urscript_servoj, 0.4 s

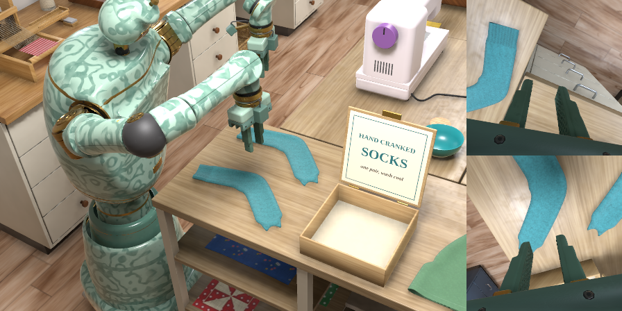R joints 130 26 -97 95 -109 115 -130, 518 -106 1034, 7 -4 -100, 34 94 -1, 31. L joints 133 54 -95 118 156 -122 106, 434 233 1032, 0 1 -100, 1 100 1, 30. Torso joints 211. Base. Camera 931 -1200 1945, -31 71 -63, 94 34 -8
servoj([2.2776, 0.4596, -1.6895, 1.6626, -1.8955, 2.0009, -2.2686]) # right
rq_move(184) # right
servoj([2.3292, 0.9396, -1.6615, 2.0564, 2.7241, -2.1336, 1.8568]) # left
rq_move(186) # left
set_torso([0.211])
set_base([0.000, 0.000, 0.0000])

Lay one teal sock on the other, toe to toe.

servoj([2.1598, 0.1534, -1.7610, 1.3007, -2.0301, 1.9534, -1.8981]) # right
servoj([2.2044, 0.8085, -1.6529, 2.1775, 2.5382, -1.9340, 1.9545]) # left
